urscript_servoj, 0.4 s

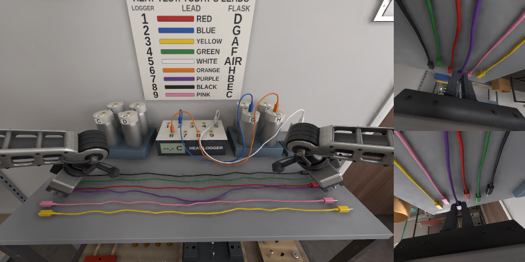R joints 99 59 -112 112 -114 106 -36, 400 -390 836, -1 -62 -79, 100 -3 1, 11. L joints 103 49 -121 108 -112 104 -32, 423 369 832, 2 68 -73, -100 1 -2, 11. Torso joints 300. Base. Head -3 31. Camera 130 -4 1196, 85 -4 -52, -4 -100 0
servoj([1.7356, 1.0375, -1.9580, 1.9630, -1.9814, 1.8533, -0.6263]) # right
rq_move(230) # right
servoj([1.8028, 0.8616, -2.1054, 1.8884, -1.9535, 1.8184, -0.5605]) # left
rq_move(230) # left
set_torso([0.300])
set_base([0.000, 0.000, 0.0000])
set_head([-0.0444, 0.5495])

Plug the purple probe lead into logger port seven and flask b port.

servoj([1.9140, 0.9773, -1.8550, 1.9291, -1.6975, 1.8533, -0.4981]) # right
rq_move(255) # right
servoj([1.9202, 0.9139, -1.9426, 1.8374, -1.7723, 1.8299, -0.5595]) # left
rq_move(255) # left
set_torso([0.296])
set_base([0.000, 0.000, 0.0004])
set_head([-0.0417, 0.5509])
